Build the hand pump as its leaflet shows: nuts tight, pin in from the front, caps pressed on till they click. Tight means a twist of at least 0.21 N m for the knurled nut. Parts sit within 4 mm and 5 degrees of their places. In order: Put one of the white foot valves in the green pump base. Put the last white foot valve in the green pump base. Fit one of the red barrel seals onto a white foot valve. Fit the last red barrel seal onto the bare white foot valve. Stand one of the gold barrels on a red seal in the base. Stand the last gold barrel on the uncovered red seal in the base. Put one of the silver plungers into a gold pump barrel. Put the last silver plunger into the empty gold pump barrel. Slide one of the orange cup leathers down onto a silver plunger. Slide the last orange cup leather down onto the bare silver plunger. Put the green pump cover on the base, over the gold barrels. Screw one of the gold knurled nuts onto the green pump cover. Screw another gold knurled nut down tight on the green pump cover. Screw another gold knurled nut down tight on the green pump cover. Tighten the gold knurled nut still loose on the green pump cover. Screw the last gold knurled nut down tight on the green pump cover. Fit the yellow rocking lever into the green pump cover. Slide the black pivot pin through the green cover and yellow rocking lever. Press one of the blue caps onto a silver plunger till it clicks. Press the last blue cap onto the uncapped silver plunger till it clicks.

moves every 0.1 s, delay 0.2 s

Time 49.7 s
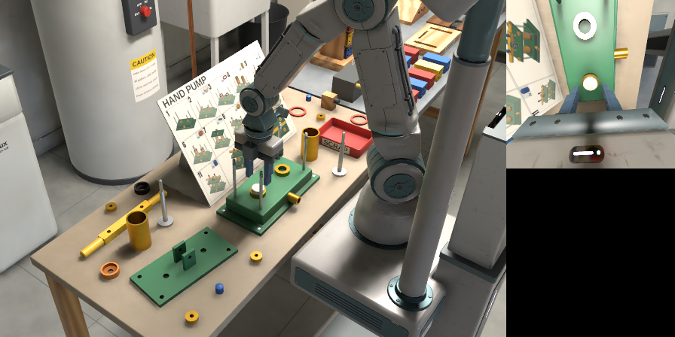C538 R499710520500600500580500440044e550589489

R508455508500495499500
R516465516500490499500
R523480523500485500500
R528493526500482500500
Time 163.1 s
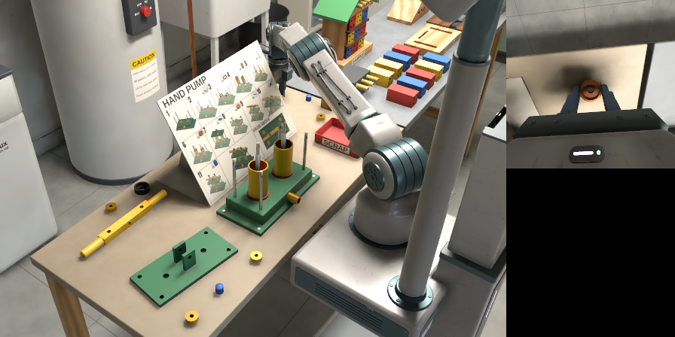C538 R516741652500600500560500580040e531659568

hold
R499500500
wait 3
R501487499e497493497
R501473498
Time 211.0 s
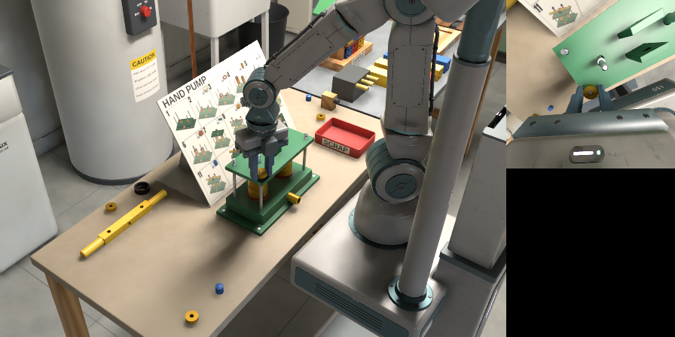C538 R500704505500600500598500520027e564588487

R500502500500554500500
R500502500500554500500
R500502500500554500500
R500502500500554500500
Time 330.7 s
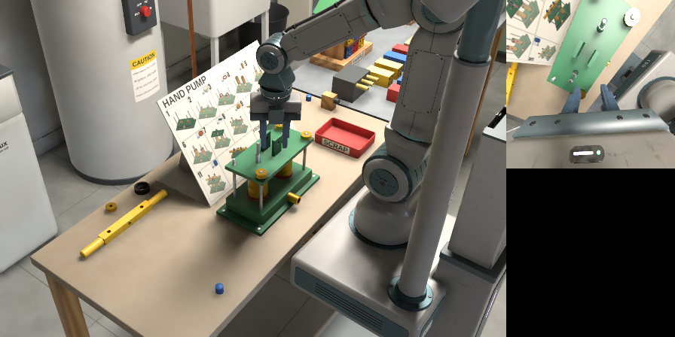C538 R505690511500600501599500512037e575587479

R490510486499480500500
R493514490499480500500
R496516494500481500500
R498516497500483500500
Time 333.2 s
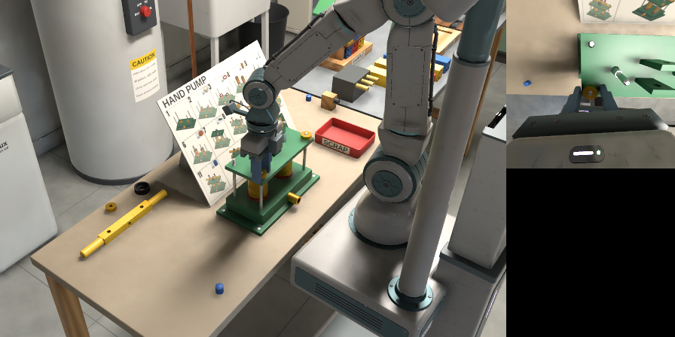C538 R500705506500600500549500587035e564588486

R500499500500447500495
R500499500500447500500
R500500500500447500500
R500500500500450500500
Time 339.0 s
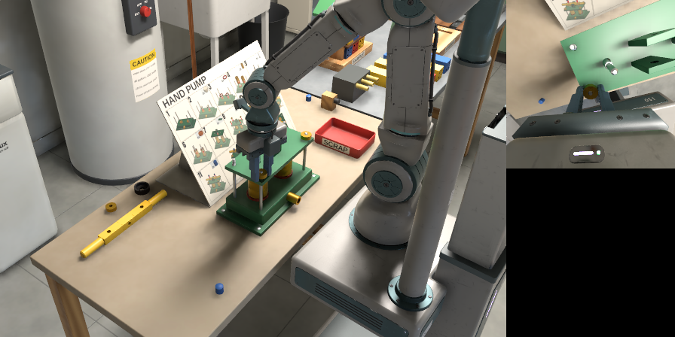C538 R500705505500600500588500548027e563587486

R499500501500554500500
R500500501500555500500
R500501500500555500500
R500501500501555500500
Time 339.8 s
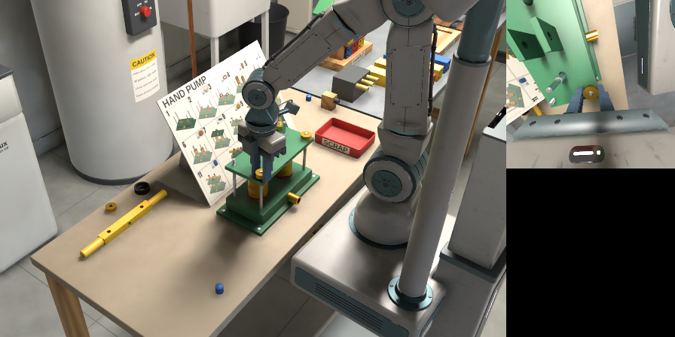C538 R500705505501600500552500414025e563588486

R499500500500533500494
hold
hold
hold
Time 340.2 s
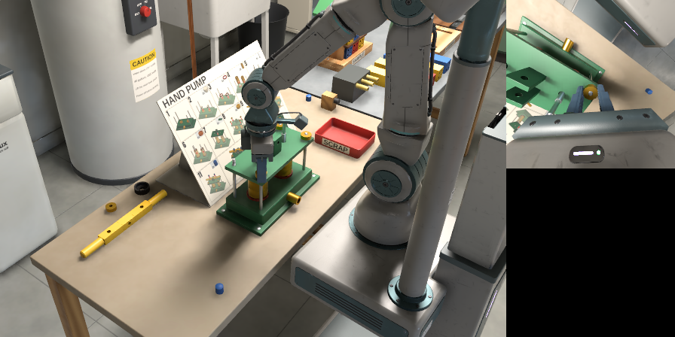C538 R500705505501600500498500400025e563588486

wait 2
R499500500500501501514
R499500500500501501509
R500500500500500500500
hold
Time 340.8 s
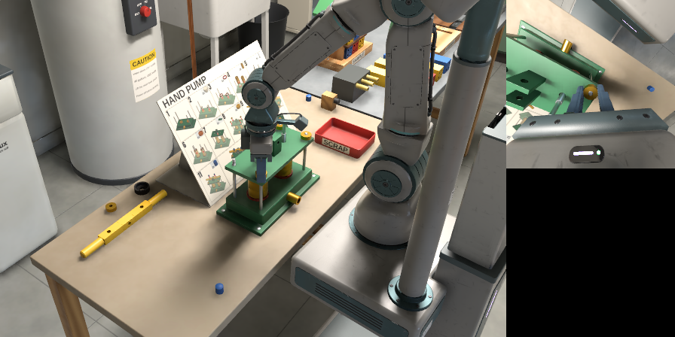C538 R500705505500600500497500400034e563588486

R500499500500488500500
R500499500500466500500
R500500501500449500500
R500500501500443500500
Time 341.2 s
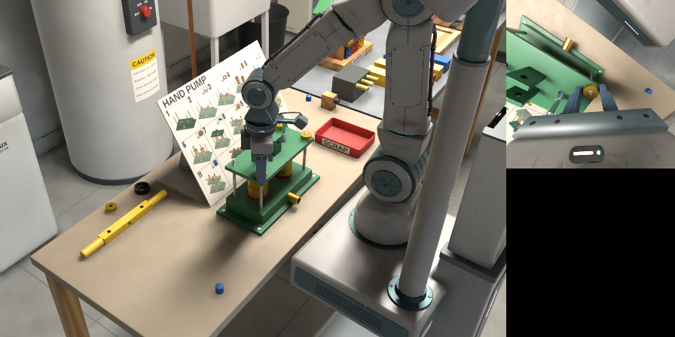C538 R500704505501600500528500404034e563588486

R500500500500443500500
R501500500500443500500
R501501500500443500500
R500500500500443500500
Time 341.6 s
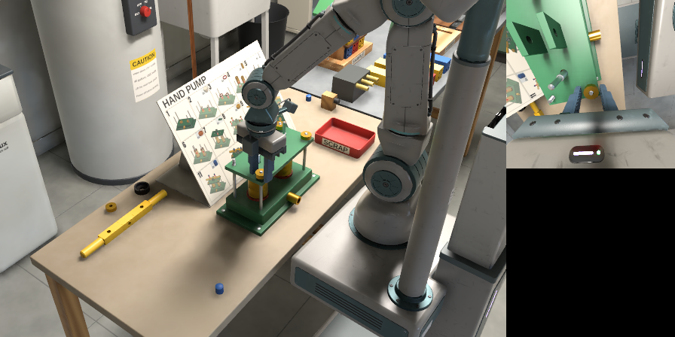C538 R500705505500600500584500446034e563588486

R500500500500443500500
R500500500500442500500
R500500500500442500500
R500500500500443500500
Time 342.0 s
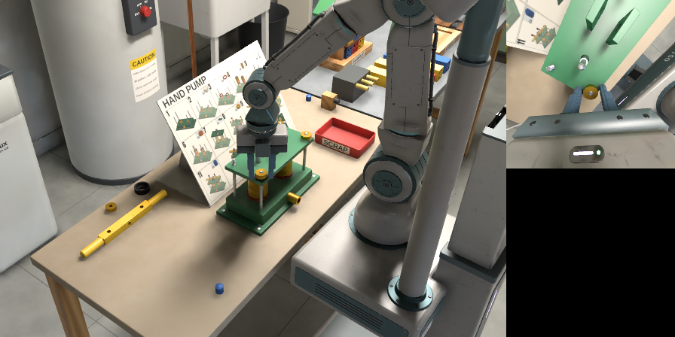C538 R500705506500600501597500525034e563588486

R500500500500443500500
R500500500500443500500
R500500500500443500500
R500500500500443500500
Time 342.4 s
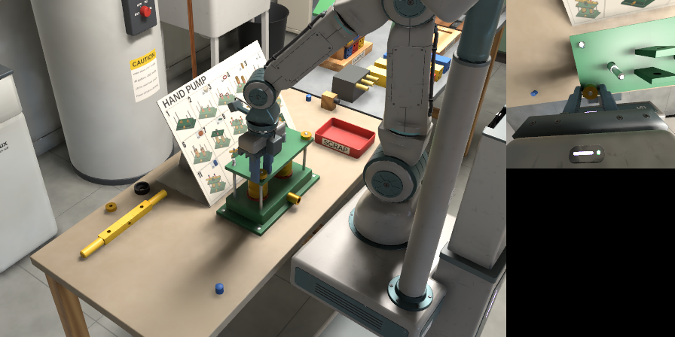C538 R500705505499600500539500592034e564587486

R500500500500442500500
R500500500500442500500
R500500500500443500500
R500500500501443500500
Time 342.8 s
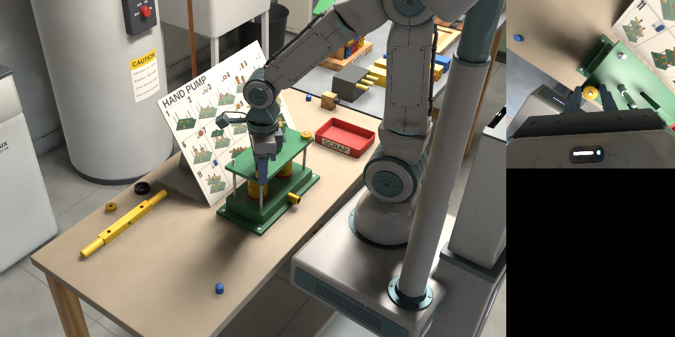C538 R500705505499600499468500595034e563588486

R500500500501443500500
R500500500500442500500
R500500501500443500500
R500500501500443500500
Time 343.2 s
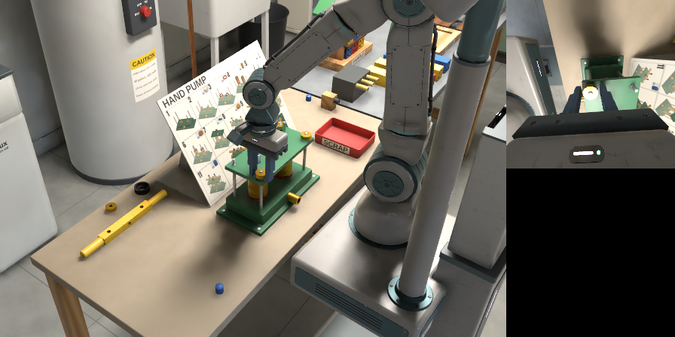C538 R500705505500600499405500531034e563588486

R500500500500443500500
R500500500500442500500
R500500500500442500500
R500500500500443500500
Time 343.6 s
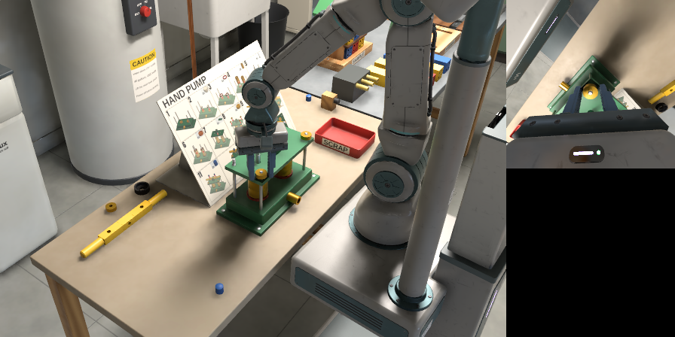C538 R500705505500600499413500451034e563588487

R500500500500455500500
R500500500500477500500
R500500499
hold
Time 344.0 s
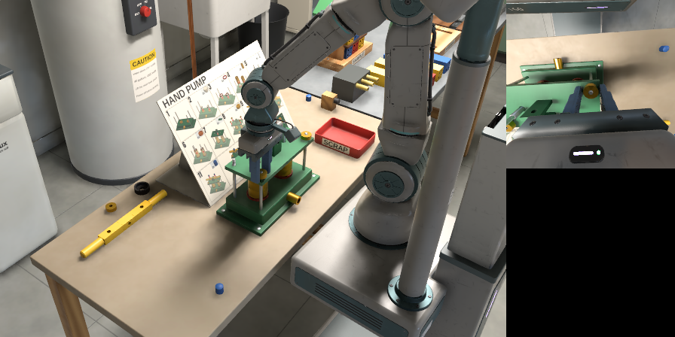C538 R500705505501600500447500415034e563588487

R500500500500500500493
hold
R500500501500500500493
hold
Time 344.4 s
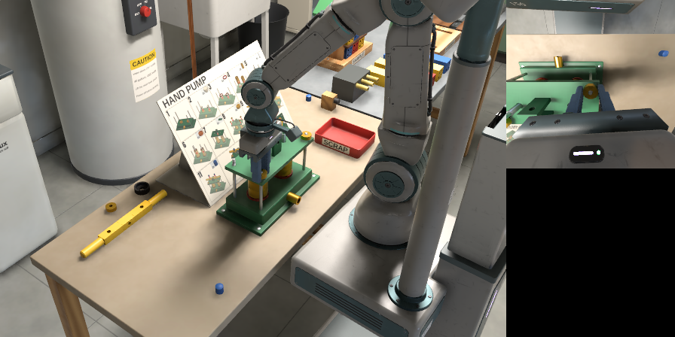C538 R500705505501600500448500415027e563588487

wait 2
R500500500500523500500
R500500500500546500500
R500500500500556500500
R500500500500556500500
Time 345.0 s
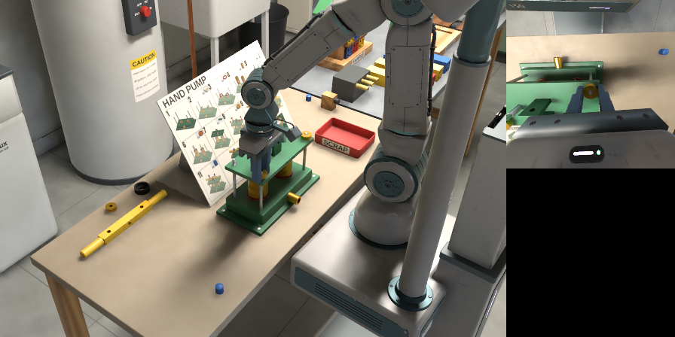C538 R500705505500600500431500428026e563588487

R500500500500558500504
R500500500500558500500
R500500499500558500500
R499500499500558500500
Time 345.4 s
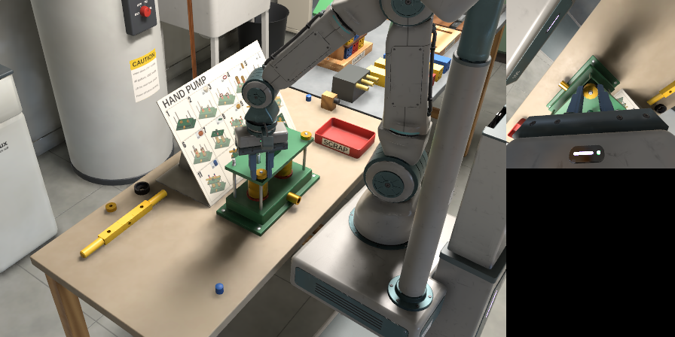C538 R500705505500600499400500499025e563588487

R499500499500558500500
R499500499500558500500
R499500499500559500500
R499500500500559500504
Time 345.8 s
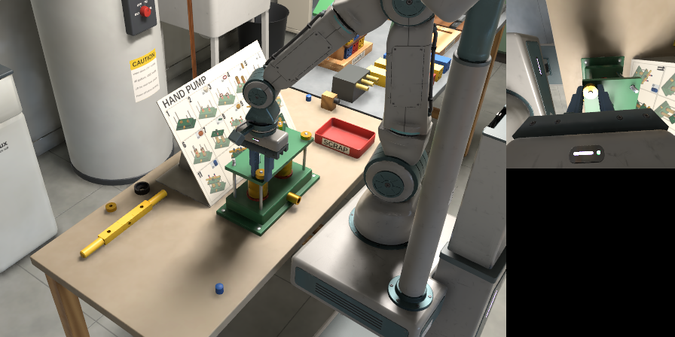C538 R500705505500600500430500572026e563588486

R500501500500558500504
R501501500500557500500
R501501500500557500504
R500501500500558500504
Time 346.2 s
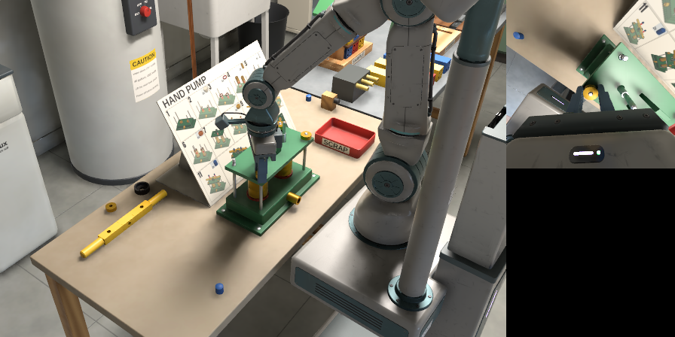C538 R500705505500600500505500600026e563588486

R500501500500558500500
R500501500500559500500
R500501501500558500500
R500501500500557500500
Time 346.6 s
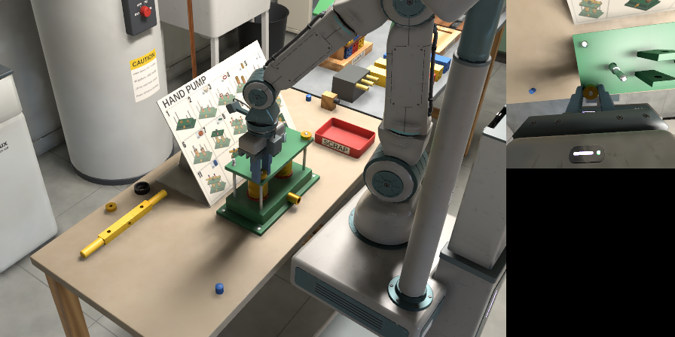C538 R500705505500600501583500556026e563588486

R500501501500558500500
R500501500500558500500
R500501500500558500500
R500501501500554500500
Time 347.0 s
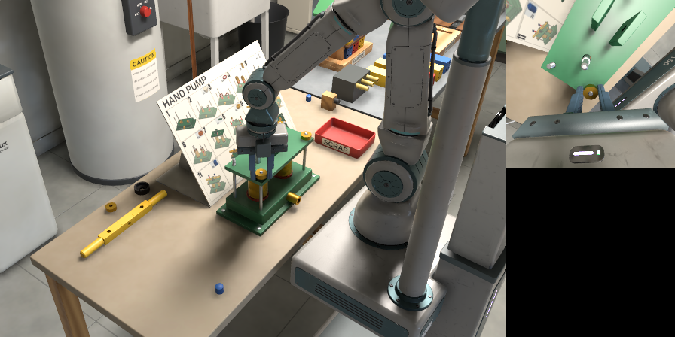C538 R500705505500600500598500479028e563588486

R500501501500536500500
R500501501501514500504
hold
hold
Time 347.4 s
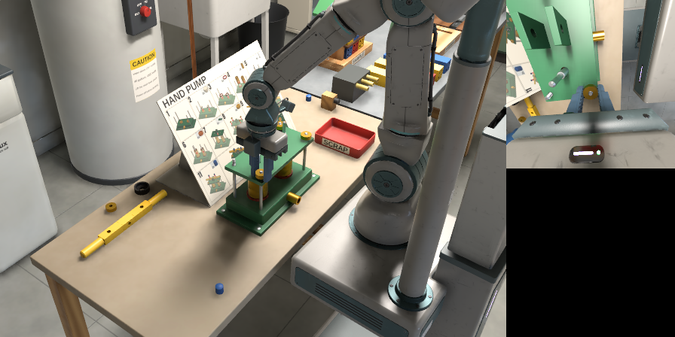C538 R500705505500600500575500434026e563588486

hold
hold
R500501501500506500492
R500501501500511500500
R500501501501513500500
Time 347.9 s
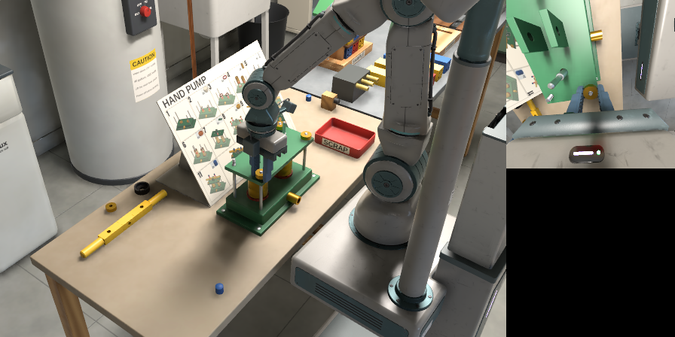C538 R500705505500600500571500430025e563588486

R500501500501513500500
R500501501500511500500
R500501501500510500500
hold
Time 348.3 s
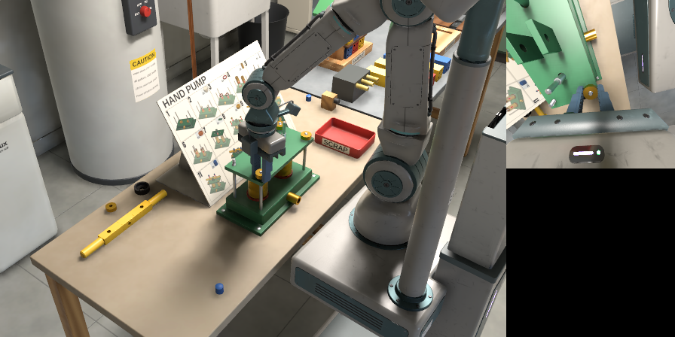C538 R500705505501600500561500421025e563588486

hold
R500501501500502500500
hold
hold
R500501501500507500500
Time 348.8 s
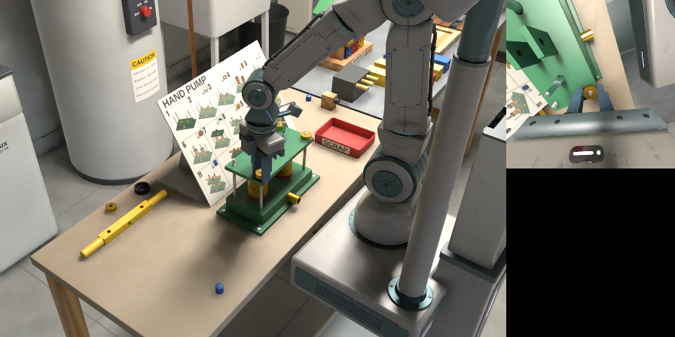C538 R500705505501600500557500418025e563588487

R500501501500512500500
R500501501500514500500
R500500501500513500500
R500500501500512500500
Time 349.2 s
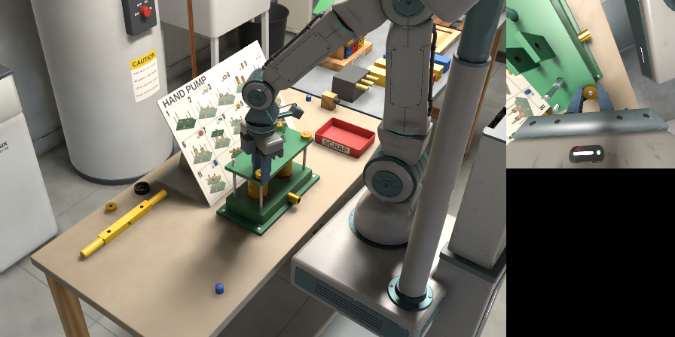C538 R500705505501600500545500411025e563588487

R500500501500510500500
hold
R500500501500503500500
hold
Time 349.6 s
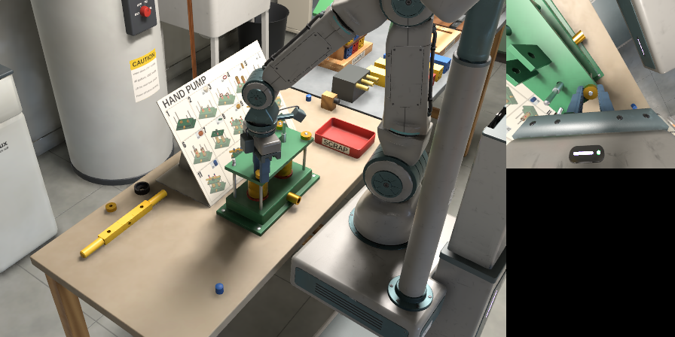C538 R500705505501600500536500407025e563588487

hold
R499501501500505500500
R499501501500509500500
R499501501500511500500
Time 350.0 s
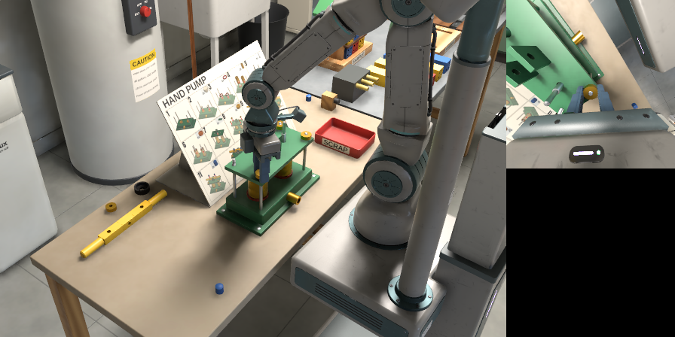C538 R500705505501600500533499405025e563588487

R499501501501510500500
R499501501500509500500
R499501501500507500500
hold
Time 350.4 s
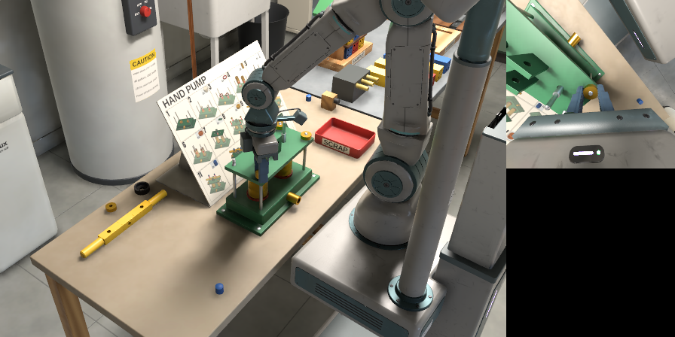C538 R500705505501600500521499402025e563588487

hold
R499501500501501501515
R499501500501501501513
R499501500500501500500
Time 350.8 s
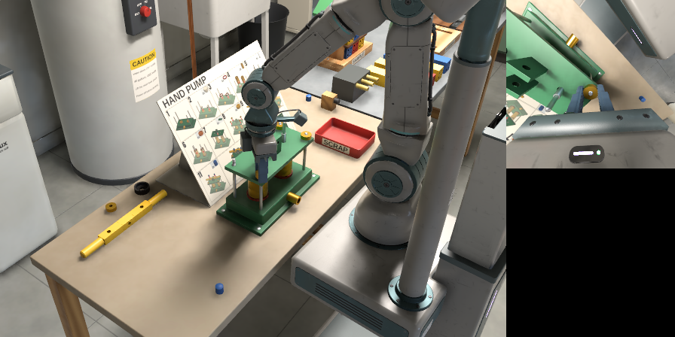C538 R500705505500600500519500402031e563588487

R500501500
hold
hold
R499489499500495500500
